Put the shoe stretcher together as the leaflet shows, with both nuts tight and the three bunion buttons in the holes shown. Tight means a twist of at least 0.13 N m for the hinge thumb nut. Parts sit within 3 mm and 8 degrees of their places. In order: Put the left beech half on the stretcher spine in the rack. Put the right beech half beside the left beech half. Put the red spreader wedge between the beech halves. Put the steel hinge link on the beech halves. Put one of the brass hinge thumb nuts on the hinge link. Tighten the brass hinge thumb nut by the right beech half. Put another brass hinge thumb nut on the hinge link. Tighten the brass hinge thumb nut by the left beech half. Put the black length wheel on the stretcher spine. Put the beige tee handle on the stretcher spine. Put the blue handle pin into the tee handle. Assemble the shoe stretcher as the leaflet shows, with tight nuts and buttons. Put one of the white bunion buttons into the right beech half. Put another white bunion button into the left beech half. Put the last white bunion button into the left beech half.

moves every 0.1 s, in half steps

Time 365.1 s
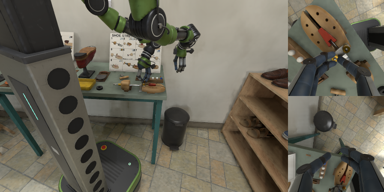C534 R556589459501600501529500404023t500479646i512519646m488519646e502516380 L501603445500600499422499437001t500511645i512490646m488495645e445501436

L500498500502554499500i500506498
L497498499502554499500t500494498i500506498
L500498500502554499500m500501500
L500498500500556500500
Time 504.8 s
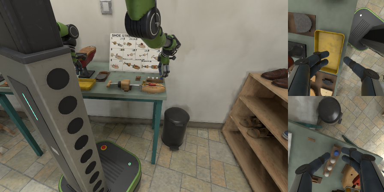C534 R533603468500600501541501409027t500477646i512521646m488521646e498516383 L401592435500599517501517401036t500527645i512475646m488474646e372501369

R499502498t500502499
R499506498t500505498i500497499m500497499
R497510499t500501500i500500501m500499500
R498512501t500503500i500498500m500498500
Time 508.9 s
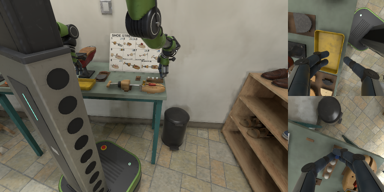C534 R533605468500600501540501409000t500490644i512500643m488513648e499515384 L401592435500599517501517401036t500527645i512475646m488474646e372501369

R499480498
R499480498
R497480499
R499482498
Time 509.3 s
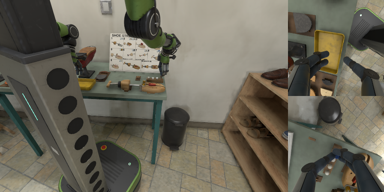C534 R533602468500600501540501409000t500490644i512500643m488513648e498516383 L401592435500599517501517401036t500527645i512475646m488474646e372501369

R499484498
hold
hold
hold
R494490496499492498500t500509496m500483492
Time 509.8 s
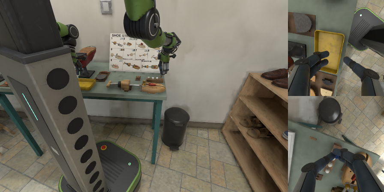C534 R533600468500600501541501409000t500490644i512500643m488513648e498516382 L401592435500599517501517401036t500527645i512475646m488474646e372501369

R488482497499484498500
R480472494498474496500
R475468494498468496500
R469464490498462496500
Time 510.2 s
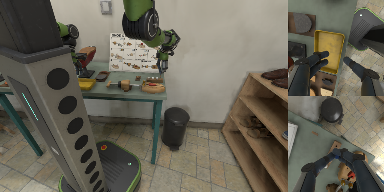C534 R530596467502600500553499415000t500490644i512500643m488512647e496516381 L401592435500599517501517401036t500527645i512475646m488474646e372501369

R466462489498458496500
R460464485498456496500
R456468485497456495500
R451472485497454495500
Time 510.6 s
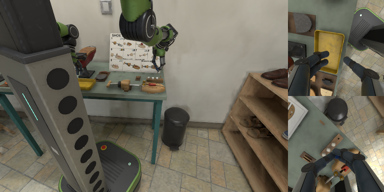C534 R523590465505600500573497432000t500490644i512500643m488512647e494517378 L401592435500599517501517401036t500527645i512475646m488474646e372501369

R449474486497454495500
R447476485498454496500
R444478484498456496500
R443482482497456497500
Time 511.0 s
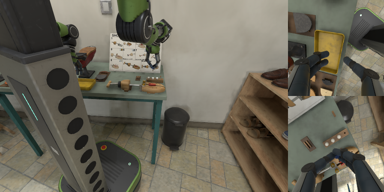C534 R514586463508600501589493455000t500490644i512500643m488512647e491518375 L401592435500599517501517401036t500527645i512475646m488474646e372501369

R443488482497456497500
R443492482497454497500
R441494483498454496500
R439494482497454495500
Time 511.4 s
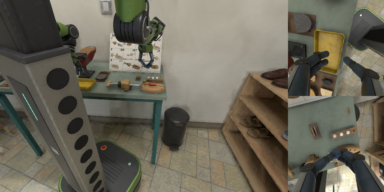C534 R503584459510599502598490482000t500490644i512500643m488512647e489518373 L401592435500599517501517401036t500527645i512475646m488474646e372501369

R438496480497456495500
R440498479497456497500
R440498479497456497500
R441500481497454497500
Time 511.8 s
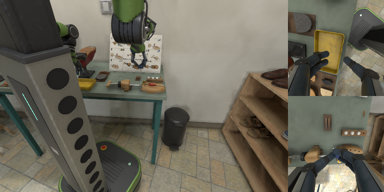C534 R492584456512599504599487510000t500490644i512500643m488512647e488518371 L401592435500599517501517401036t500527645i512475646m488474646e372501369

R439502482497454497500
R437506483497456497500
R437506483497456497500
R441508483497456497500
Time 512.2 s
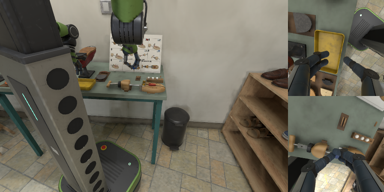C534 R481584453514599505591485538000t500490644i512500643m488512647e487518371 L401592435500599517501517401036t500527645i512475646m488474646e372501369

R443508482497454497500
R445510481495454498500
R446510483495454498500
R446514483495456498500t500508497m500483492
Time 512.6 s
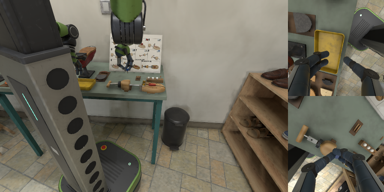C534 R471586450514599507577485562000t500490644i512500643m488512647e486518372 L401592435500599517501517401036t500527645i512475646m488474646e372501369

R449516484495456498500
R451520485495456498500
R454522486495454498500
R458526486493454499500
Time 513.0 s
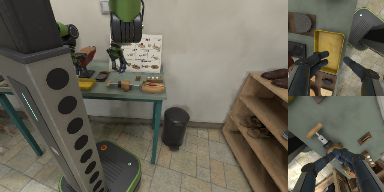C534 R462590447514599507556486582000t500490645i512500643m488512647e484518375 L401592435500599517501517401036t500527645i512475646m488474646e372501369

R461528487490456498500
R464530488490456498500
R466530489490456498500
R471530489491458500500
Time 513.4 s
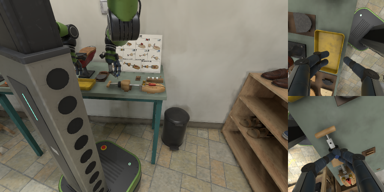C534 R456595445513599506531491595000t500490645i512500643m488512647e481517380 L401592435500599517501517401036t500527645i512475646m488474646e372501369

R475526489493462499500
R481522491493470499500
R486518493496476500500
R492512497
